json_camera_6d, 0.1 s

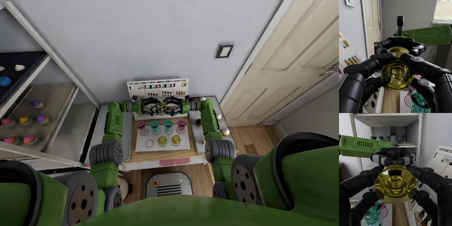R -26 -43 685, -100 -1 -5, -2 -84 55, 33, tips 18 -25 146, 18 24 146, -18 24 146, -18 -22 146. L -66 -47 681, 100 -7 5, 9 83 -55, 5, tips 19 14 146, 18 -8 146, -18 -16 145, -18 24 146. Base. Camera 786, 0 -55 -84
{"right": {"position": [-0.026, -0.043, 0.685], "rotation": [0.045, -0.548, -0.835, -0.017, -0.836, 0.548], "gripper": 0.033, "thumb": [0.018, -0.025, 0.146], "index": [0.018, 0.024, 0.146], "middle": [-0.018, 0.024, 0.146], "ring": [-0.018, -0.022, 0.146]}, "left": {"position": [-0.066, -0.047, 0.681], "rotation": [0.003, -0.550, -0.835, 0.089, 0.832, -0.547], "gripper": 0.005, "thumb": [0.019, 0.014, 0.146], "index": [0.018, -0.008, 0.146], "middle": [-0.018, -0.016, 0.145], "ring": [-0.018, 0.024, 0.146]}, "base": [0.000, 0.000, 0.000]}

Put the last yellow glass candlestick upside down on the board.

{"right": {"position": [-0.026, -0.043, 0.685], "rotation": [0.045, -0.548, -0.835, -0.016, -0.836, 0.548], "gripper": 0.015, "thumb": [0.018, -0.015, 0.144], "index": [0.018, 0.010, 0.142], "middle": [-0.018, 0.011, 0.142], "ring": [-0.018, -0.008, 0.142]}, "left": {"position": [-0.066, -0.047, 0.681], "rotation": [0.002, -0.549, -0.836, 0.089, 0.832, -0.547], "gripper": 0.000, "thumb": [0.018, 0.007, 0.143], "index": [0.019, 0.009, 0.138], "middle": [-0.017, -0.001, 0.138], "ring": [-0.017, 0.001, 0.137]}, "base": [0.000, 0.000, 0.000]}
